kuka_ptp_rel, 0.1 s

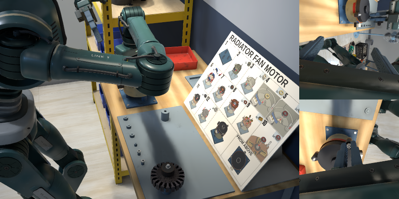R joints 81 21 -84 111 -97 95 -21, 368 -25 126, 0 0 -100, -94 -34 0, 9. L joints 127 113 -131 134 -59 63 -172, 289 247 178, 19 -79 -59, -24 -62 75, 110. Torso joints 430. Base. Camera 139 -965 711, 24 78 -57, 96 -29 1

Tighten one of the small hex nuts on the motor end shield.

R: PTP_REL {A1 -0.33, A2 -0.01, A3 0.34, A4 0.00, A5 -0.18, A6 0.30, A7 8.26}
R: GRIP(6.8)
